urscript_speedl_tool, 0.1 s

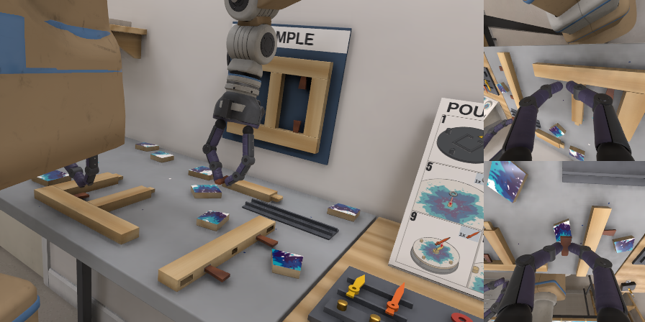R -10 215 633, -11 98 -17, 82 0 -57, 7, tips 0 -10 145, 0 13 146. L -244 230 600, 35 91 -24, -75 42 51, 4, tips 0 11 146, 0 -10 146. Base. Camera 1125, 3 28 96, 99 -10 0

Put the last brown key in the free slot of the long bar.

speedl(in_tool([-0.182, -0.190, 0.068, 0.00, 0.01, -0.05]), a=5) # right
rq_move(255) # right
set_thumb([0.000, 0.000, 0.000]) # right
set_index([0.000, 0.000, 0.000]) # right
speedl(in_tool([0.000, 0.003, -0.001, 0.00, 0.00, 0.00]), a=5) # left
rq_move(246) # left
set_thumb([0.000, 0.000, 0.000]) # left
set_index([0.000, 0.000, 0.000]) # left
set_base([0.000, 0.000, 0.00])
